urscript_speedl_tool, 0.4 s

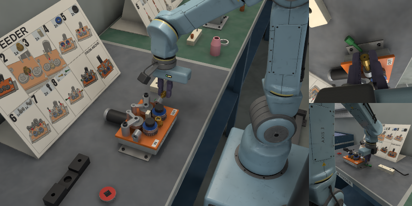R 7 638 777, -6 99 -13, 91 0 -41, 14. Camera 698, -2 66 75, 100 3 0

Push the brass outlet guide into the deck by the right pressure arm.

speedl(in_tool([-0.024, 0.000, 0.004, 0.00, 0.00, 0.00]), a=5)
rq_move(255)
